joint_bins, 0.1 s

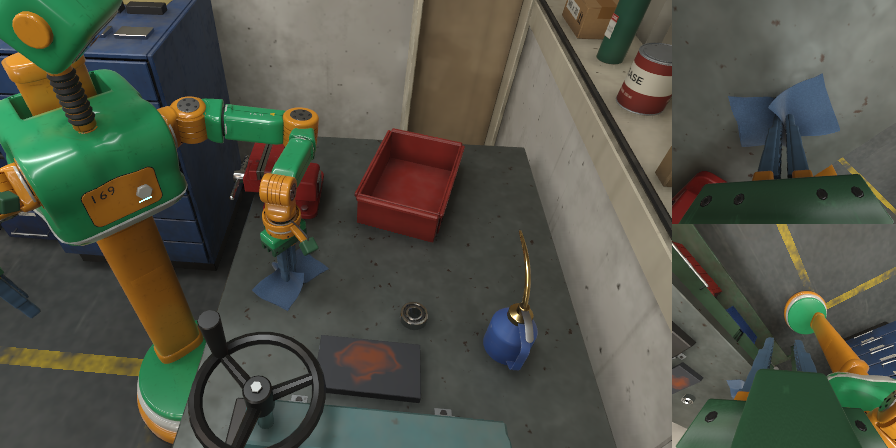R joints 129 68 -89 116 -52 110 -42, 260 -210 186, -2 14 -99, -98 -17 0, 30. L joints 80 55 -78 109 -95 95 59, 352 199 15, 0 0 -100, 10 -100 0, 5. Torso joints 741. Camera 876 -102 771, -54 44 -72, 64 77 0

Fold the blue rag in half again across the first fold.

128 129 128 128 128 128 128 94 133 127 131 127 133 134 129 0 128
